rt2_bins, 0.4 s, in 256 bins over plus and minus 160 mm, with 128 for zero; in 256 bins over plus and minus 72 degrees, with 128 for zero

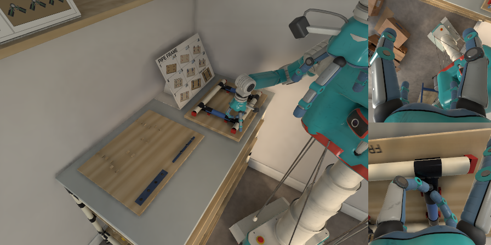R 168 -480 855, 3 -6 -100, 94 -34 5, 8, tips 0 -10 112, 96 0 108, 0 11 112, -96 0 109. L 417 -18 1390, 0 0 -100, 0 -100 0, 126, tips 0 73 123, 73 0 123, 0 -73 123, -73 0 123. Base. Camera 770 129 1616, -33 -64 -70, -89 45 0

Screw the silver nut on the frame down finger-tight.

0 129 128 129 127 133 214 243 128 129 127 128 128 128 128 127 127 128 128 128 128 128 128 128 128 128 0 128 128 128 128 128 128 128 128 128 128 128 128 128 128 128
